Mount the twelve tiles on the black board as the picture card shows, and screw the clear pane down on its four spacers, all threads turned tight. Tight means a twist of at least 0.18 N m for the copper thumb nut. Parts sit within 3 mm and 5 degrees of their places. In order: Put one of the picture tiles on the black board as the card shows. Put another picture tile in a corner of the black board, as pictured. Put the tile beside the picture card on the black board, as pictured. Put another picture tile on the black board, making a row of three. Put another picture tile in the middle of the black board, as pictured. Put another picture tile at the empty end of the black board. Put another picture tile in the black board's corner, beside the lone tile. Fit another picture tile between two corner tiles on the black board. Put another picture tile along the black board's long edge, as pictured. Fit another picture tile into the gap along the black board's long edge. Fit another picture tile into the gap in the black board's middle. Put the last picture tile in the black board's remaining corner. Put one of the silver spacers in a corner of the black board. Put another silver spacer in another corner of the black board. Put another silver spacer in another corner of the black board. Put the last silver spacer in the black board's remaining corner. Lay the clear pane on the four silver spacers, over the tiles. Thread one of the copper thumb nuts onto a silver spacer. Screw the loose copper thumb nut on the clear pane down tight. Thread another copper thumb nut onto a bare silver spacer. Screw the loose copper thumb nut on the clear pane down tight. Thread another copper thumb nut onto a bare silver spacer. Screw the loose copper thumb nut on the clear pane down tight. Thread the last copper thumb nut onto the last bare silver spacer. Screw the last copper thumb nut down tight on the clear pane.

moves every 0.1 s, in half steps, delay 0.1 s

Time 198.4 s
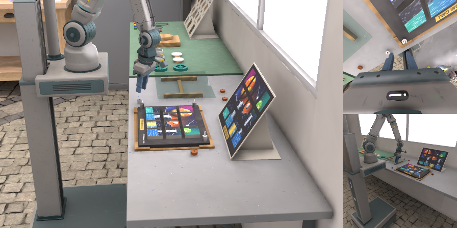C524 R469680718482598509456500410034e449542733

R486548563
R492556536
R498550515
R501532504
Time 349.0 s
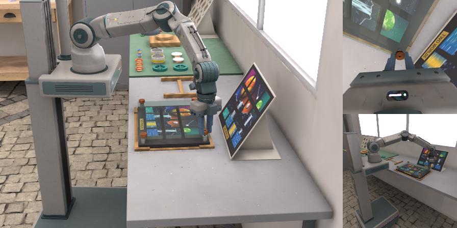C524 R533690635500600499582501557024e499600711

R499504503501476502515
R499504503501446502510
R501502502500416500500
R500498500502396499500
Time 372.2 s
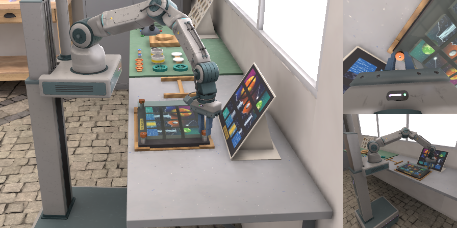C524 R533691636501600499436501577023e493592704

R501500502500612500500e518522523
R501498502500608500500
R501498502500596500500
R500500500500580500500
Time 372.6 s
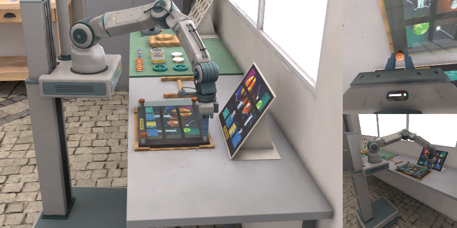C524 R533691636500600499508501600023e496596708

R500500500500564500500
R500500500500550500500
R500500500500530500500
hold
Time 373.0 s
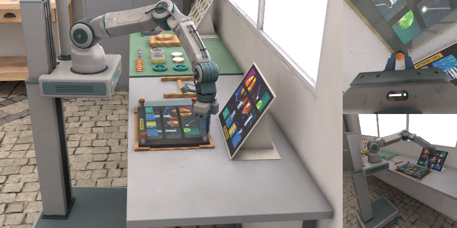C524 R533691636500600499549501587023e498598710

hold
R500500500500510500500
R500500500500520500500
R500498500500524500500
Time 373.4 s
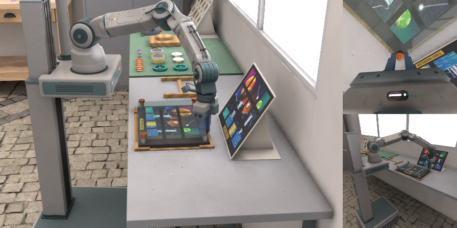C524 R533691636500600499554501584023e498598710

R500498500500522500500
R500498500500514500500
hold
hold
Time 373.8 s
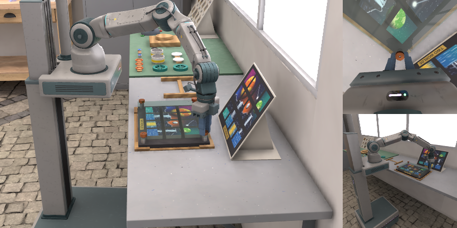C524 R533691636500600499563501578023e498599710

R501498502500502500515
hold
hold
hold
hold
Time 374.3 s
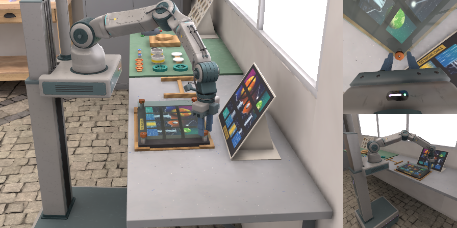C524 R533691636500600499563501577038e498599710

hold
R498482501
R498460501
R496432500
R488414497500500500537e489456514
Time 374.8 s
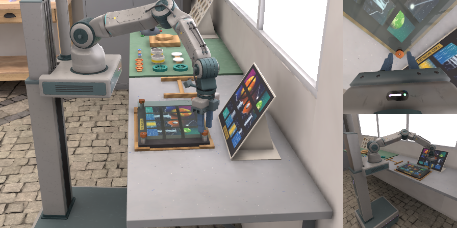C524 R533685636500600499564501577038e498597711

R468406498
R450414498
R445442498
R454474498
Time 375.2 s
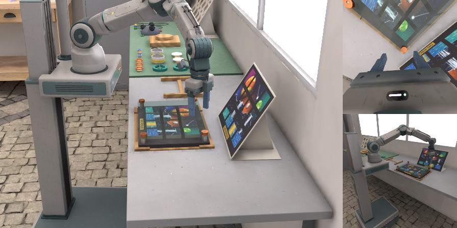C524 R526667636500600499564501577075e494585714

R473496500
R488500499
hold
hold
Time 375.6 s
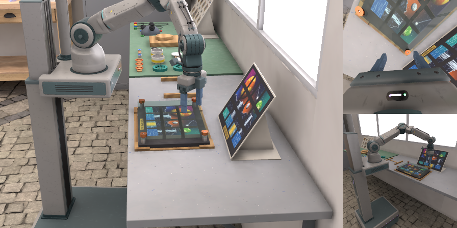C524 R521666635500600499564501577075e493581715

hold
hold
hold
hold
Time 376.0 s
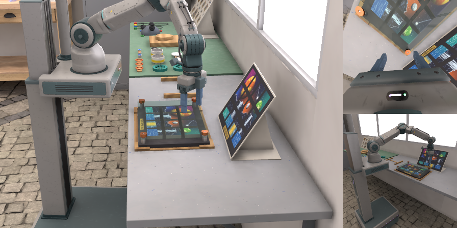C524 R521666635500600499564501577075e493581715

hold
hold
hold
hold
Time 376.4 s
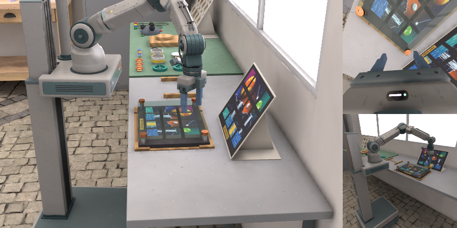C524 R521666635500600499564501577075e493581715

done
